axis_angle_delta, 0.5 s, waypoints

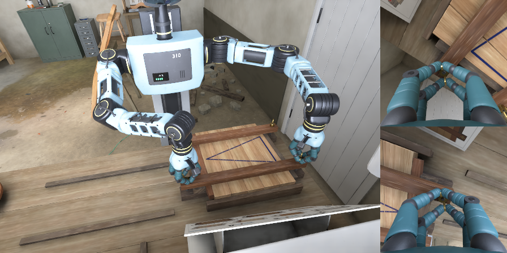R 538 -14 106, 0 -1 -100, 33 -94 1, 0, tips 18 -12 129, 19 2 129, -19 9 131, -19 -4 129. L 541 407 105, 0 0 -100, -82 -58 0, 0, tips 19 4 129, 19 -10 130, -19 -3 130, -19 11 130. Base. Camera 983 -47 676, -78 11 -62, 18 98 -6

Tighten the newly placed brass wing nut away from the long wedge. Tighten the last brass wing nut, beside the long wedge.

right position: -0.3 0.1 0.9; rotation: 0.18 0.11 -0.98 0.8; gripper: 0.4; thumb: 0.0 -0.5 0.0; index: 0.0 0.5 0.0; middle: 0.0 0.5 0.0; ring: 0.0 -0.5 0.0
left position: -0.1 0.1 1.0; rotation: -0.06 -0.09 -0.99 0.9; gripper: 0.4; thumb: 0.0 0.5 0.0; index: 0.0 -0.5 0.0; middle: 0.0 -0.5 0.0; ring: 0.0 0.5 0.0
base: 0.0 0.0 0.0
